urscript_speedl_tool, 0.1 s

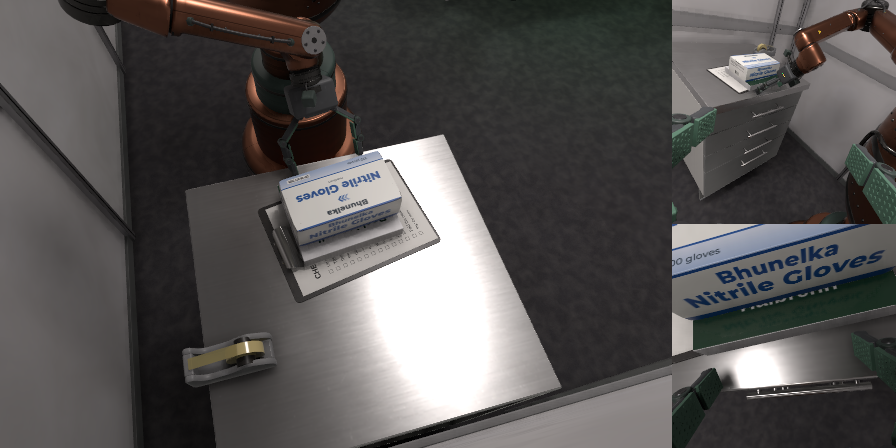R -26 827 585, 21 82 -54, -93 0 -37, 138. L 250 560 1073, -54 33 -77, -82 -4 57, 138. Camera 839, -1 88 47, 100 1 0

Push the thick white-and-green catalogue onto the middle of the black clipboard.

speedl(in_tool([-0.024, 0.019, 0.032, 0.00, 0.00, 0.00]), a=5) # right
rq_move(0) # right
speedl(in_tool([0.000, 0.000, 0.000, 0.00, 0.00, 0.00]), a=5) # left
rq_move(0) # left
